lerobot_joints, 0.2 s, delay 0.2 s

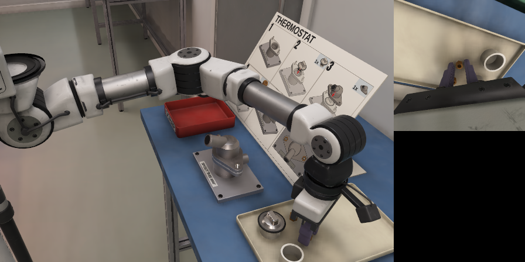R joints 6 96 88 81 84 93 -16, 638 -433 20, 0 0 -100, -95 -31 0, 24. Torso joints 559. Camera 231 -688 568, 42 69 -58, 86 -52 0
{"j1.pos": 6.3, "j2.pos": 96.5, "j3.pos": 88.0, "j4.pos": 81.4, "j5.pos": 83.7, "j6.pos": 92.8, "j7.pos": -16.0, "grip.pos": 22, "t1.pos": 558.6}

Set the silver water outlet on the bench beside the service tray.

{"j1.pos": 6.8, "j2.pos": 98.6, "j3.pos": 86.7, "j4.pos": 80.4, "j5.pos": 82.2, "j6.pos": 94.9, "j7.pos": -15.7, "grip.pos": 22, "t1.pos": 558.6}
